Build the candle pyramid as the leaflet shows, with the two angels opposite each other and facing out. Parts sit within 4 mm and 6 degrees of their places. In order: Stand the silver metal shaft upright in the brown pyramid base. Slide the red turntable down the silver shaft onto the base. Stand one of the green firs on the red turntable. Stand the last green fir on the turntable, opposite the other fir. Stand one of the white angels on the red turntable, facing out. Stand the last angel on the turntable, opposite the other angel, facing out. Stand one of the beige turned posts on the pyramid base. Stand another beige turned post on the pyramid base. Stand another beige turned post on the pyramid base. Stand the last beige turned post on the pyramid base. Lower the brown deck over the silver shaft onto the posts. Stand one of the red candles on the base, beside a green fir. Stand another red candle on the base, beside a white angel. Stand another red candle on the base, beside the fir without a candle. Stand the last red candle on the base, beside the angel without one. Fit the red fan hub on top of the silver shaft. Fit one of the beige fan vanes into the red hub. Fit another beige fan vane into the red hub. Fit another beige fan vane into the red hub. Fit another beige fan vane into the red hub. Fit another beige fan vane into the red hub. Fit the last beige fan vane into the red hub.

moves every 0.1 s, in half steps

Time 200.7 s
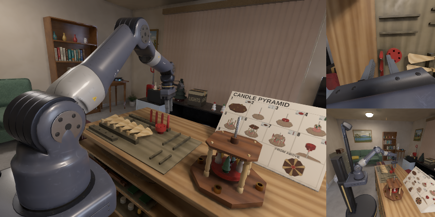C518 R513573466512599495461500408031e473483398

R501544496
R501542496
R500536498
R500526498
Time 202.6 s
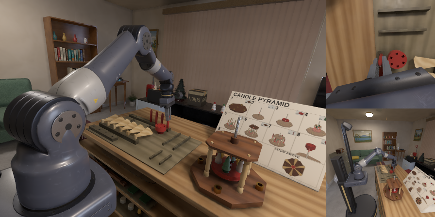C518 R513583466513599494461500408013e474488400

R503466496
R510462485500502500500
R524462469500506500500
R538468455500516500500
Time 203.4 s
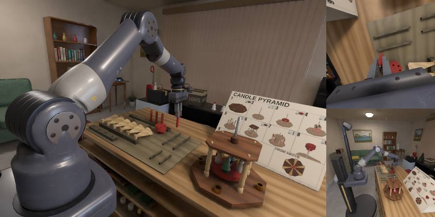C518 R526572451511599492439500421013e479479391

R546494444500536500500
R548492444498536500500
R548492442498536500500
R546492444500536498500
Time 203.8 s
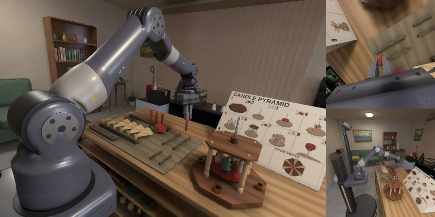C518 R537571439508599489420499441013e485478385

R546494444500536498500
R548494444500536500500
R546494444500536500500
R546492444500536500500
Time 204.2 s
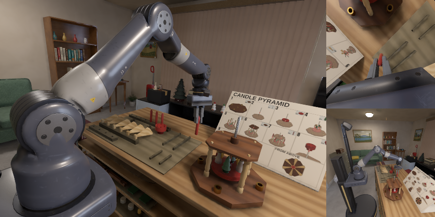C518 R547570427505599487406500465013e491477380

R546492444500536500500
R546494446500536500500
R546494444500536500500
R546492446500536498500
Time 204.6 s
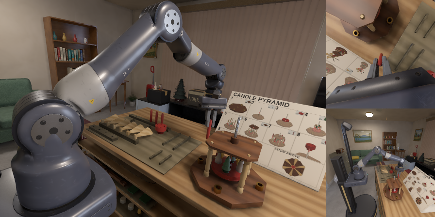C518 R557569415501599487400500492013e497478374

R544492443498536498500
R546492444498536500500
R546494446500536500500
R548496444500534500500
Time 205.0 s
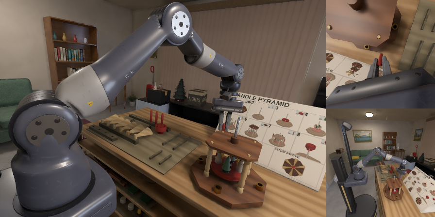C518 R568568404497599486402500520013e503480369

R548500442500530500500
R541508449500524500500
R532516460500514498500
R519520476
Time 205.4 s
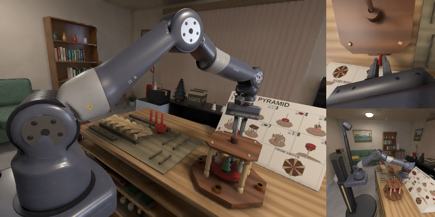C518 R577569393495599487407500537013e509485364

R508522489
R501518496500500500500
R498512498
R498508500
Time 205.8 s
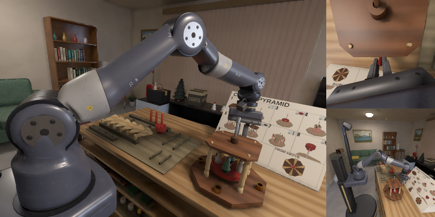C518 R578574392495599487407500537013e510487364

hold
hold
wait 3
R498500498
R496502497
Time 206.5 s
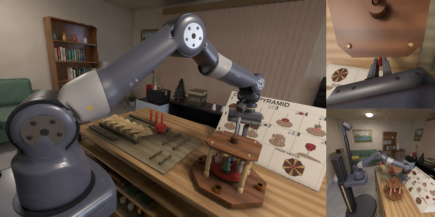C518 R578575392495599487407500537013e510487364

R496504497502500498500
R498504498
R500506498
R498508498
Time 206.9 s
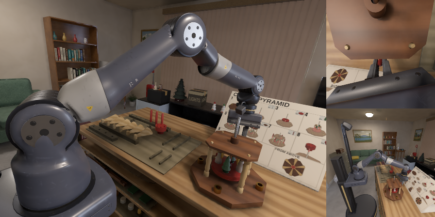C518 R578576392496599488407500537013e510487364

R498506500
R498506500
R498508498
R498508498
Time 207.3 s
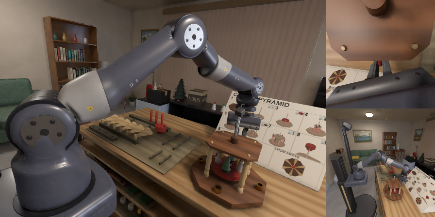C518 R578578392496599488407500537013e511487364

R498506498
R498506500
R498506500
hold
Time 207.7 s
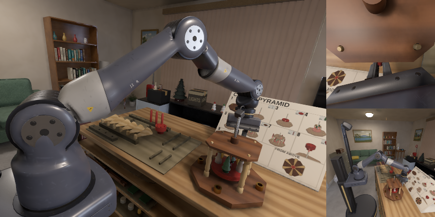C518 R578580392496599488407500537013e511488364

hold
R498498498500500500516
hold
hold
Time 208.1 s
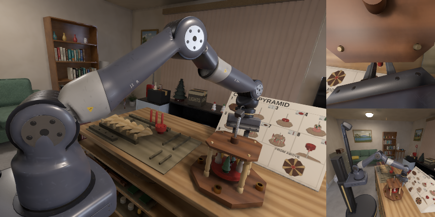C518 R578580392496599488407500537029e511488364

hold
hold
R498488500
R498478500
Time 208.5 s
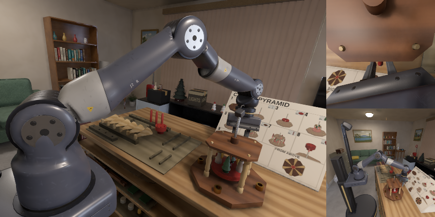C518 R578578392496599488407500537029e511488364

R498468500
R498462500
R496452501
R491446507500498500500
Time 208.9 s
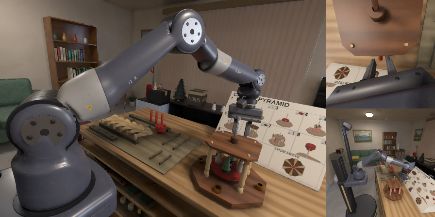C518 R578569392496599488407501537029e509485364

R472454527500490500500
R455468547502482500500
R449482552502472500500
R453492546502466498500
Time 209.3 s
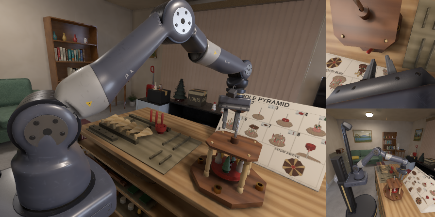C518 R569564402498599488402500521029e503479366

R458496545502464498500
R460498543502464500500
R460500543502462500500
R460498543504462501500
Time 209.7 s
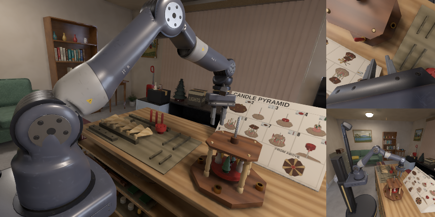C518 R560564412502599490400501493029e497476370

R458498543504464503500
R458498543504464501500
R458498543502464500500
R458498543502464500500
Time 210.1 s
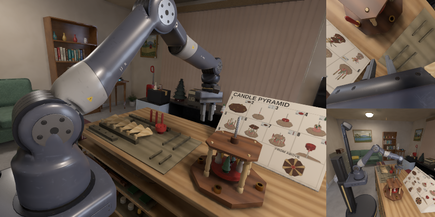C518 R551563422504600492406501466029e492473374

R458500545502464502500
R460500543502464502500
R460498543504462503500
R458498541504462503500
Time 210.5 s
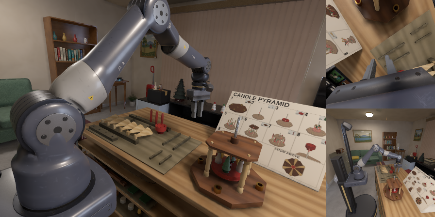C518 R542564432504600495420500441029e487473377

R458498543502464500500
R458498545502464500500
R458498543502464502500
R458500541502464502500
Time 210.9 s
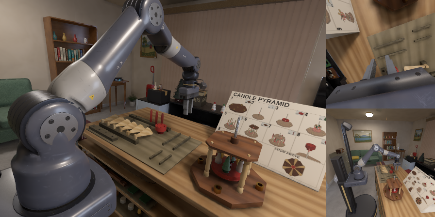C518 R533564442504600497439500421029e483473381

R458500541502464502500
R458498543502462502500
R460498541502462502500
R460498541502464502500
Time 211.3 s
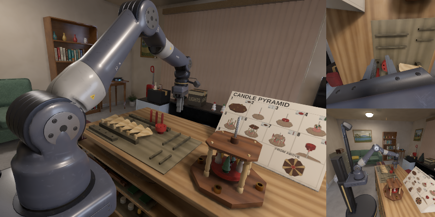C518 R524564451503600499464500407029e479474386

R458498543501464504500
R458498543501464504500
R458500541500464502500
R458500541500464502500
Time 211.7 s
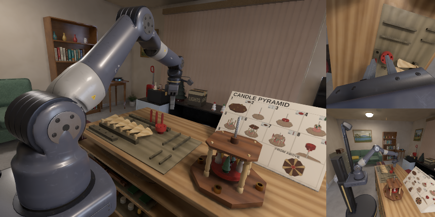C518 R515564461501600500491500400029e476477391

R456504545502466502500
R453508546502468502500
R458512541500478502500
R468516530500488502500
